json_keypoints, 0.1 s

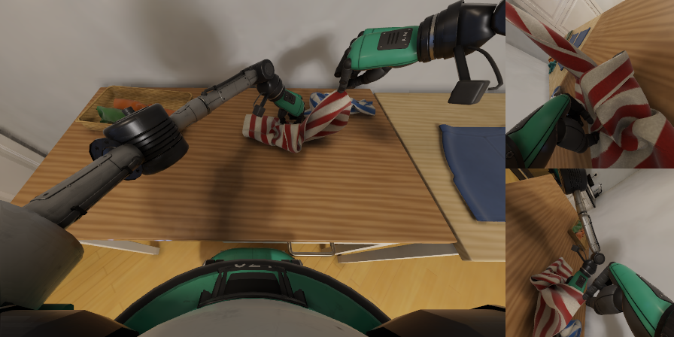R 478 -202 1051, 43 3 -90, 27 95 16, 0, tips 8 42 124, 18 45 123, 6 44 64, -10 43 56, -22 42 51. L 585 -135 837, 22 -9 -97, 24 97 -4, 7, tips 15 -31 125, 15 -63 126, 6 -43 75, -10 -40 66, -21 -39 60. Base. Head 0 52. Camera 125 0 1283, 52 0 -86, 0 -100 0
{"right": {"points": [426.7, -205.3, 1159.1, 475.8, -211.3, 1049.3, 481.1, -192.3, 1052.5], "thumb": [7.8, 42.2, 123.7], "index": [17.7, 44.8, 123.5], "middle": [6.3, 44.4, 63.7], "ring": [-10.2, 42.6, 56.2], "little": [-21.7, 41.7, 51.3]}, "left": {"points": [558.3, -123.6, 953.6, 588.4, -121.8, 836.7, 581.9, -147.8, 837.7], "thumb": [15.0, -31.3, 124.7], "index": [15.1, -62.9, 125.9], "middle": [6.2, -43.5, 74.5], "ring": [-9.7, -39.8, 65.7], "little": [-21.2, -38.8, 59.6]}, "base": [0.0, 0.0, 0.000], "head": [-0.001, 0.906]}

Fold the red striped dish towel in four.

{"right": {"points": [426.9, -205.2, 1159.2, 476.0, -211.3, 1049.4, 481.3, -192.2, 1052.6], "thumb": [15.5, 51.1, 121.6], "index": [18.3, 39.1, 121.6], "middle": [6.3, 44.4, 63.8], "ring": [-10.6, 43.0, 56.4], "little": [-21.2, 41.7, 51.6]}, "left": {"points": [558.3, -124.7, 952.3, 587.5, -125.9, 835.5, 582.6, -145.3, 836.2], "thumb": [15.0, -36.9, 124.7], "index": [16.1, -55.8, 125.9], "middle": [6.1, -43.5, 75.0], "ring": [-9.8, -39.5, 66.0], "little": [-20.5, -38.9, 59.1]}, "base": [0.0, -0.1, 0.000], "head": [0.000, 0.905]}
